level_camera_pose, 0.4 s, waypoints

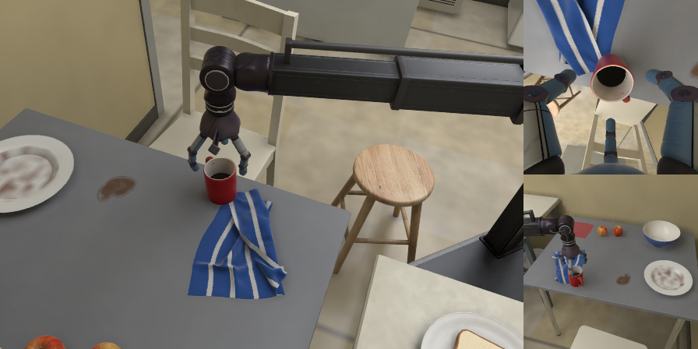R -58 765 753, 0 100 0, -83 0 56, 109, tips 0 -63 146, 54 32 147, -54 31 147. Camera 897, 4 73 68, 100 -5 0
R485691438500600500417500556109t500500500i500500500m500500500

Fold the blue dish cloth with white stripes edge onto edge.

R488691435500600500414500552097t500511500i494496500m506496500
